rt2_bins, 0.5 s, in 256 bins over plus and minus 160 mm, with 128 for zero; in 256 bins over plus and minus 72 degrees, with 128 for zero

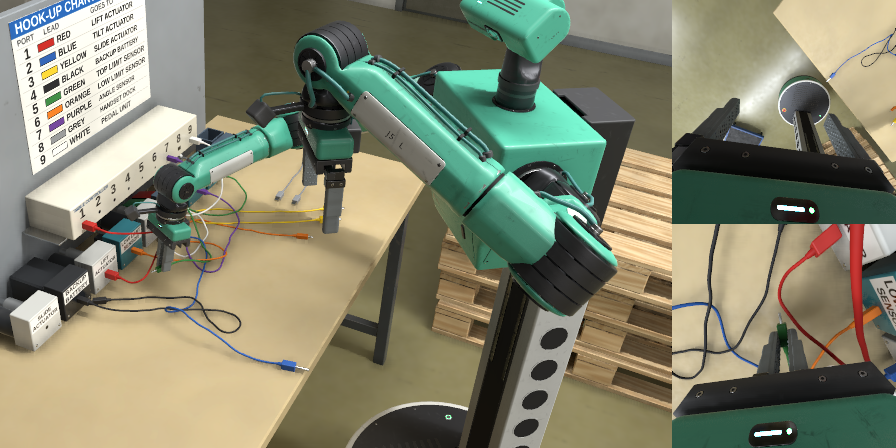R 694 -285 861, 16 8 -98, 45 -89 0, 11. L 505 319 1403, 0 0 -100, 0 -100 0, 110. Base. Camera 752 1182 1968, -25 -79 -56, -96 25 8

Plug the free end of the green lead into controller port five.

0 100 111 183 128 128 94 255 128 128 128 128 128 128 0 128 128 128
